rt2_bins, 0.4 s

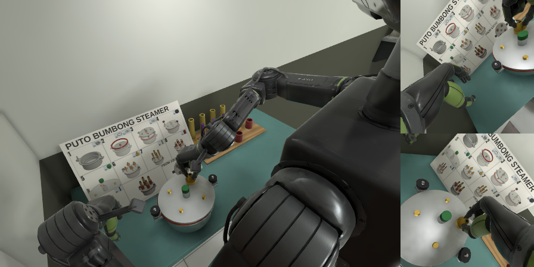R 390 110 939, 0 0 -100, 94 34 0, 4, tips 15 33 124, 16 58 125, 6 45 62, -10 42 56, -22 42 51. L 369 369 972, 0 0 -100, -93 36 0, 41, tips 15 -19 124, 23 -75 125, 6 -75 125, -10 -40 66, -22 -39 60. Base. Camera 11 356 1470, 61 -49 -62, -66 -75 -6

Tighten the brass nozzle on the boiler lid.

0 128 128 128 128 128 127 236 124 101 139 123 154 140 128 128 128 128 128 128 128 128 128 128 128 128 128 128 128 147 128 128 128 128 128 128 128 128 128 128 128 128 128 128 128 128 128 128
